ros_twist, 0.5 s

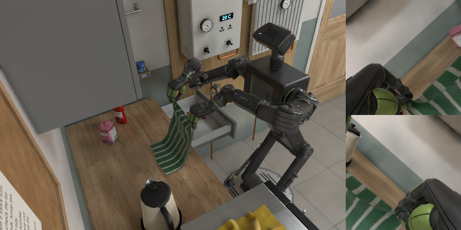R 505 -185 1174, 37 10 -92, 89 23 39, 0, tips 16 48 122, 22 55 126, 3 53 124, -12 49 122, -28 51 109. L 511 17 1173, 38 -8 -92, -90 20 -38, 0, tips 15 -43 125, 24 -53 127, 2 -46 125, -13 -47 122, -28 -49 109. Base. Camera 939 875 2002, -28 -73 -62, -90 43 -9

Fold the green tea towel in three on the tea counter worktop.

right_twist: {linear: {x: -0.027, y: 0.000, z: -0.013}, angular: {x: -0.01, y: 0.04, z: 0.00}}
right_gripper: {position: 0.000}
right_thumb: {thumb_x: 0.000, thumb_y: 0.000, thumb_z: 0.000}
right_index: {index_x: 0.000, index_y: 0.000, index_z: 0.000}
right_middle: {middle_x: 0.000, middle_y: 0.000, middle_z: 0.000}
right_ring: {ring_x: 0.000, ring_y: 0.000, ring_z: 0.000}
right_little: {little_x: 0.000, little_y: 0.000, little_z: 0.000}
left_twist: {linear: {x: -0.026, y: 0.000, z: -0.013}, angular: {x: 0.01, y: 0.04, z: 0.00}}
left_gripper: {position: 0.000}
left_thumb: {thumb_x: 0.000, thumb_y: 0.000, thumb_z: 0.000}
left_index: {index_x: 0.000, index_y: 0.000, index_z: 0.000}
left_middle: {middle_x: 0.000, middle_y: 0.000, middle_z: 0.000}
left_ring: {ring_x: 0.000, ring_y: 0.000, ring_z: 0.000}
left_little: {little_x: 0.000, little_y: 0.000, little_z: 0.000}
cmd_vel: {linear: {x: 0.000, y: 0.000}, angular: {z: 0.000}}
